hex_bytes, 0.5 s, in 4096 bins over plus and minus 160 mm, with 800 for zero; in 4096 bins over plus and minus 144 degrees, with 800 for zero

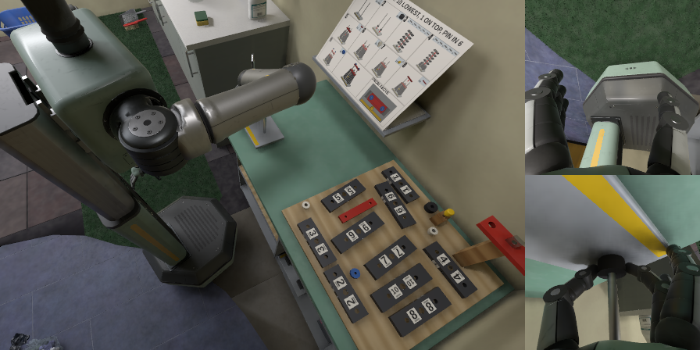R -27 841 835, 13 86 49, -96 -2 29, 34, tips 0 -28 145, 23 78 144, 0 24 146, -23 77 145. L -665 1302 716, -5 98 -20, 89 14 44, 126, tips 0 76 145, 23 -74 147, 0 -74 147, -23 -74 147. Base. Camera 1701, 2 86 51, 100 -2 0

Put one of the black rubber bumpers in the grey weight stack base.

801804804800800800A728007998088008437E18008728098008457DA800800800800800800000800800800800800800800800800800800800800800800
